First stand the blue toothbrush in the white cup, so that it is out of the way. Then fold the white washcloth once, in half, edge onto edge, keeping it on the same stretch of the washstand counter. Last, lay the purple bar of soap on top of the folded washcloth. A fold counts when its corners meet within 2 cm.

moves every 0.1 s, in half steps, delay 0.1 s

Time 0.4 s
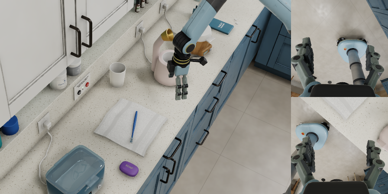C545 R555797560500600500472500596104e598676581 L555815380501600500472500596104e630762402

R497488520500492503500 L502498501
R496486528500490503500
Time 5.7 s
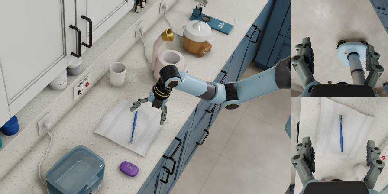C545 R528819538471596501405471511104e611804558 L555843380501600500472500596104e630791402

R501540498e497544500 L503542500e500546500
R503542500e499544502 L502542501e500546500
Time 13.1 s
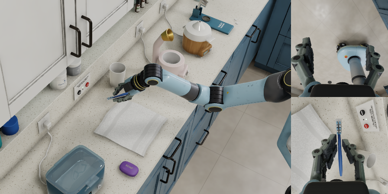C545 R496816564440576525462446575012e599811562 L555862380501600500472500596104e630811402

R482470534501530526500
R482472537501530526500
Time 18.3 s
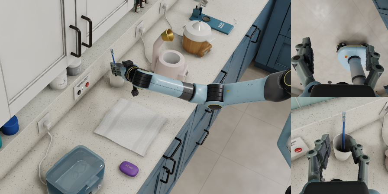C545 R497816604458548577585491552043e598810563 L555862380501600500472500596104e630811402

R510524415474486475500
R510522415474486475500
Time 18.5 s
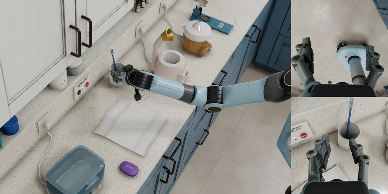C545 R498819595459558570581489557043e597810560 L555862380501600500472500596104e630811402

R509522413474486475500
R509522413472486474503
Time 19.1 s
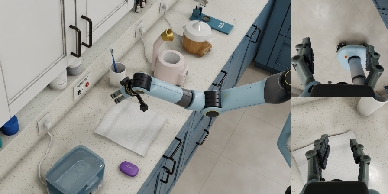C545 R500826568468584544568488572047e592808550 L555862380501600500472500596104e630811402

R511520413472484474500
R511520413473484476503
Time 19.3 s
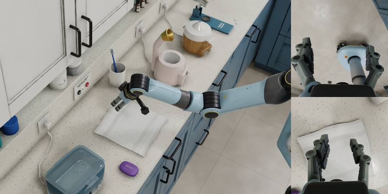C545 R501829559475591534563489577047e590805547 L555862380501600500472500596104e630811402

R513520414473486476500
R513520414474486475500
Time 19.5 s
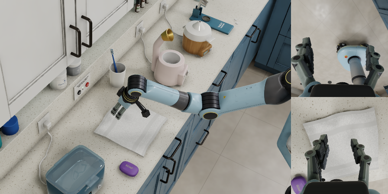C545 R503831550481595524558491581050e588803544 L555862380501600500472500596104e630811402

R512518416474486475500
R512524416473486476500
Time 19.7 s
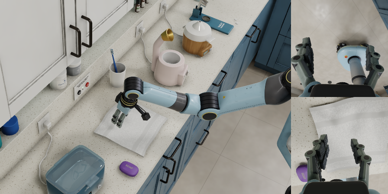C545 R504833541489598514553494585050e586800540 L555862380501600500472500596104e630811402

R510544427477488480500
R509562442482490484503
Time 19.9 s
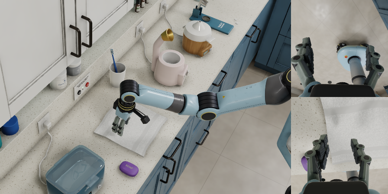C545 R505837533496600505548497587050e585797537 L555862380501600500472500596104e630811402

R507546468489494491500
R503516490
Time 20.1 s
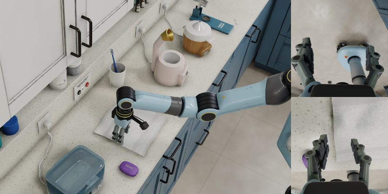C545 R505843529500600501546499589053e584796535 L554862380501600500472500596104e630811402

hold
hold
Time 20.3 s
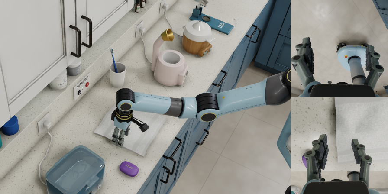C545 R505843529500600500546500589053e584797536 L555862380501600500472500596104e630811402

hold
hold
R502526504498500499500
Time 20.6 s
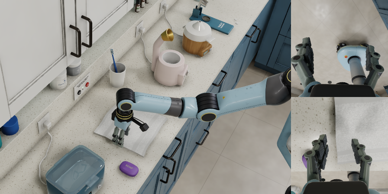C545 R505843529500600500546500589053e584797536 L554862380501600500472500596104e630811402

R504548508
R504540508
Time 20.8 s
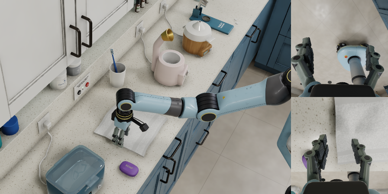C545 R506847529500600500546500589053e585797536 L555862380501600500472500596104e630811402

hold
hold
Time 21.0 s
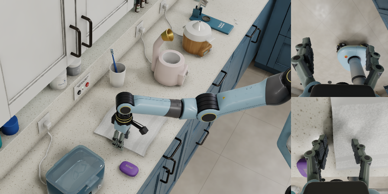C545 R506850530500600500546500589053e585798536 L554862380501600500472500596104e630811402

hold
R500500500
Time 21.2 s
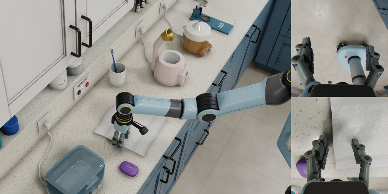C545 R506850530500600500546500589053e585798536 L555862380501600500472500596104e630811402

R500502500
R500504500
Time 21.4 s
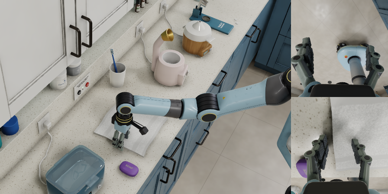C545 R506850530500600500546500589053e585798536 L555862380501600500472500596104e630811402

R502504501
R502504501500500500489
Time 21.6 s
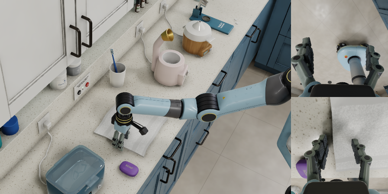C545 R506851530500600500546500589053e585798536 L555862380501600500472500596104e630811402

R505504504
R505502506500500500478
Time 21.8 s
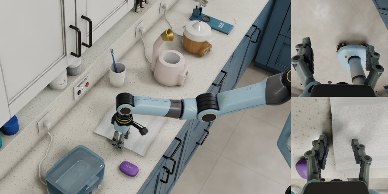C545 R506851530500600500546500589051e585798537 L555862380501600500472500596104e630811402

R505504509
R505504509500500500490
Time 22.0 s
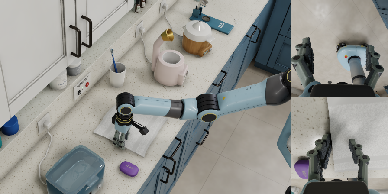C545 R506851531500600500546500589032e586799537 L555862380501600500472500596104e630811402

R505504509500500500490
R505504509498500499490
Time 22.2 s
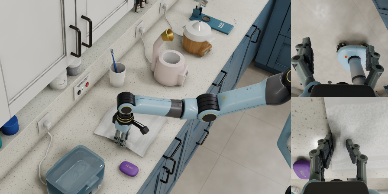C545 R507851532500600501546499589023e586800538 L555862380501600500472500596104e630811402

R506504512498500499490
R506506512500500500492
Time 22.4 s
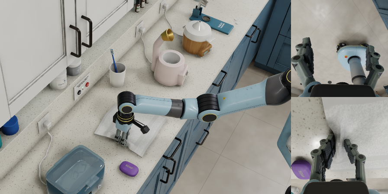C545 R507851533501600500546500589014e586800539 L555862380501600500472500596104e630811402

R507504510500500500494
R505504509
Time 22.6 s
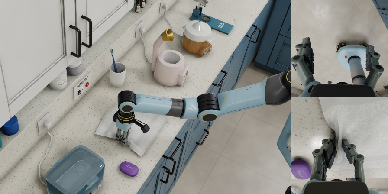C545 R508851534500600500546500589007e587801540 L555862380501600500472500596104e630811402

R504504508
hold
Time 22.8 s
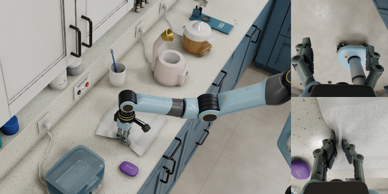C545 R508851535501600500546500589007e587802540 L555862380501600500472500596104e630811402

hold
R502506501
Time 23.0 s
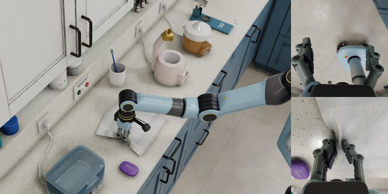C545 R508851535500600500546500589007e587802540 L555862380501600500472500596104e630811402

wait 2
R510490520487500507500
R518474536475502513500
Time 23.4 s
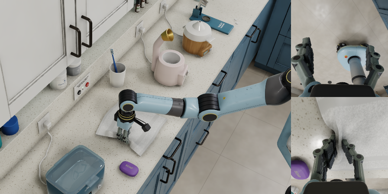C545 R509850536499600497546503589007e588804543 L554862380501600500472500596104e630811402

R523464548468502516500
R523460548467500517500
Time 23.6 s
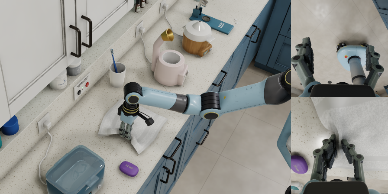C545 R510848540494599489546512588007e591806547 L554862380501600500472500596104e630811402

R529468555468500516500
R531476564469500514500
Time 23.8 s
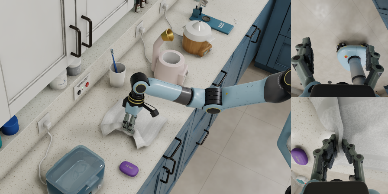C545 R514843546487596476544528585007e598810563 L555862380501600500472500596104e630811402

R535486572472500514500
R537492574476500512500
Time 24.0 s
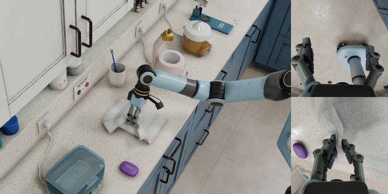C545 R517842553482593467543538582007e605810575 L555862380501600500472500596104e630811402

R534500567478500509500
R529504560482500507500
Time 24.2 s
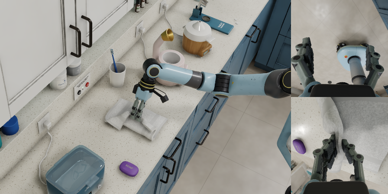C545 R521842560479589460541545579006e611808585 L555861380501600500472500596104e630811402

R527510554489500504500
R523516548
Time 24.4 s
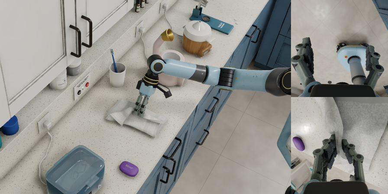C545 R524843566477587456540549577006e616806592 L555862380501600500472500596104e630811402

R520520543
R519520537500500500521
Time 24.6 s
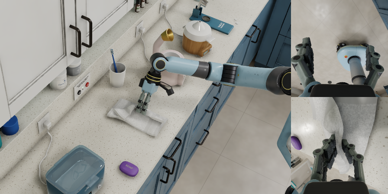C545 R526845570477587456540550577006e618804595 L555862380501600500472500596104e630811402

R515512524
hold
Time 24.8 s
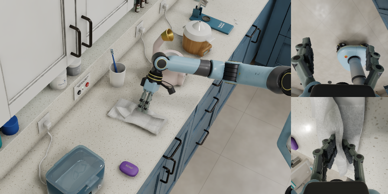C545 R527847573477587456540550577016e620803597 L555862380501600500472500596104e630811402

hold
hold
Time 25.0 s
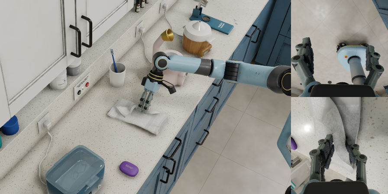C545 R527847573477587456540550577028e620803597 L555862380501600500472500596104e630811402

hold
hold
hold
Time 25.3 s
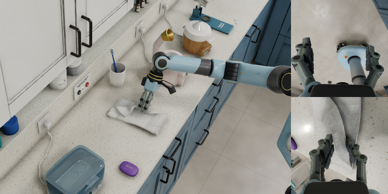C545 R527847573477587456540550577028e620803597 L555862380501600500472500596104e630811402

R508478516513498493500
R515458529525498487507
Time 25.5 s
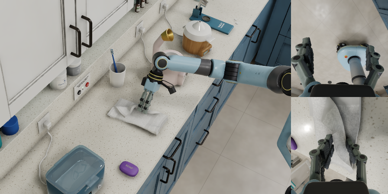C545 R528846574479588458541547578028e620803597 L555862380501600500472500596104e630811402

R513450520529498485500
R506460492525500487522
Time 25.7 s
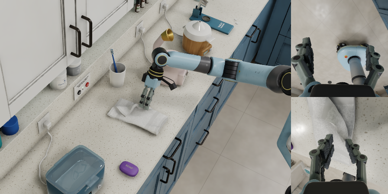C545 R530840577484593468543536583034e617801597 L555861380501600500472500596104e630811402

R489480449509500492500
R476502413493500500523
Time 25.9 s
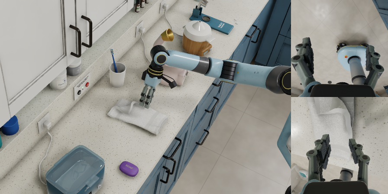C545 R529838573487595472544531584050e614803592 L555862380501600500472500596104e630811402

R470512394486500505500
R470512391488500506522
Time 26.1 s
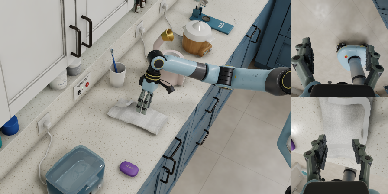C545 R525839562486593467543536583065e610807585 L554862380501600500472500596104e630811402

R473508391
R476506391502502501500
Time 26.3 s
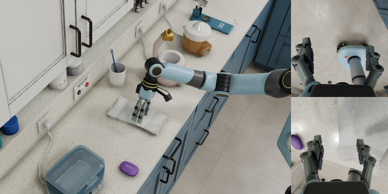C545 R522840551485592465543538582078e607811577 L555861380501600500472500596104e630811402

R478502390510502503500
R480500391516502502500
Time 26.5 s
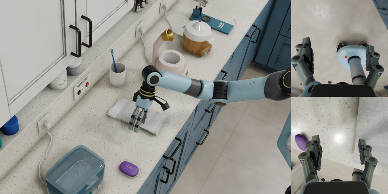C545 R520841539484593468543536583078e604814567 L554862380501600500472500596104e630811402

R483496394522502501500
R484494392526502499500
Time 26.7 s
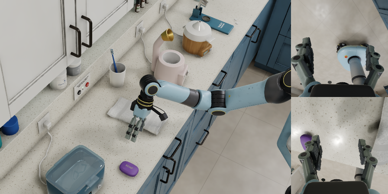C545 R518841528483595475544530585078e600816554 L555862380501600500472500596104e630811402

R486494393530502500500
R486494393534502498500
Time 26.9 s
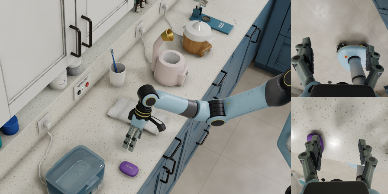C545 R516840517484597485545521587078e597816540 L554862380501600500472500596104e630811402

R488490395537502498500
R490488401534502498500
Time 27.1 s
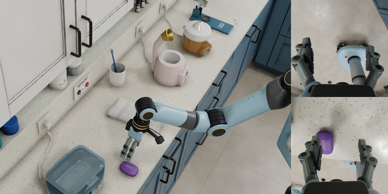C545 R514840506485599498546509588078e595812525 L555862380501600500472500596104e630811402

R496492436523500500500
hold
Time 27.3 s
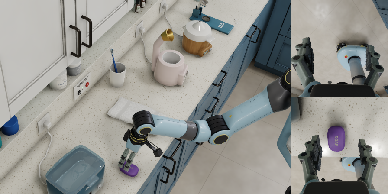C545 R513838498485599507546501589078e594808515 L555862379501600500472500596104e630811402

R500500503502500501500
hold
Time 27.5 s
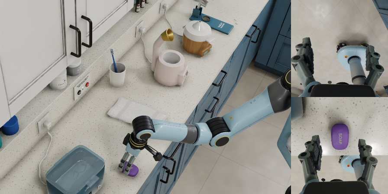C545 R513839498485599508546500589078e594808515 L555862380501600500472500596104e630811402

R502504501
R505530504
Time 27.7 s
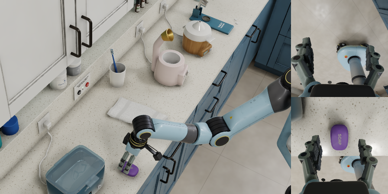C545 R513839498485599508546500589078e595808515 L555862380501600500472500596104e630811402

R506554505502502501500
R506556505
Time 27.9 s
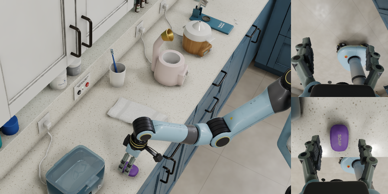C545 R514844498485599508547500588078e596810516 L555862380501600500472500596104e630811402

R502536501
R502516501
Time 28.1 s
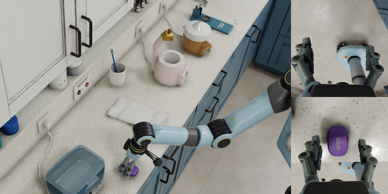C545 R514849499485598509547500588078e597812516 L555862380501600500472500596104e630811402

R500504500
hold
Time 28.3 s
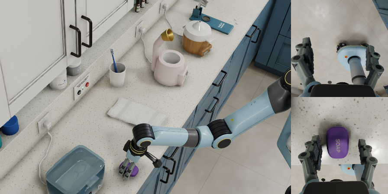C545 R514849499484598509547500588078e597812516 L555862380501600500472500596104e630811402

R502498501499500502466
hold
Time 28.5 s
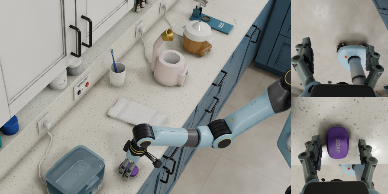C545 R514849498484598508547500588075e598812516 L554862380501600500472500596104e630811402

hold
hold
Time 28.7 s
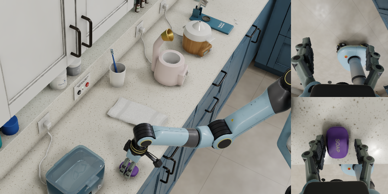C545 R514849499484598508547501588051e598812516 L555862380501600500472500596104e630811402

hold
hold
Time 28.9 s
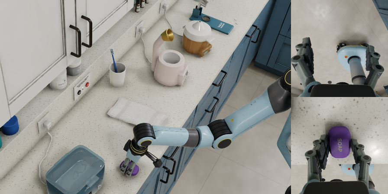C545 R514849499484598508547501588049e598812516 L555862380501600500472500596104e630811402

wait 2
R501456506501498498500
R503416520501494498500
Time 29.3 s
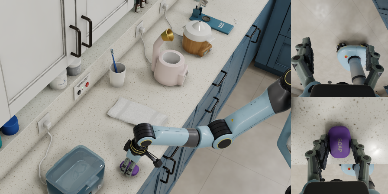C545 R515847499484598508547500588049e597812516 L554862380501600500472500596104e630811402

R504416554500490500500
R507452589500484497500
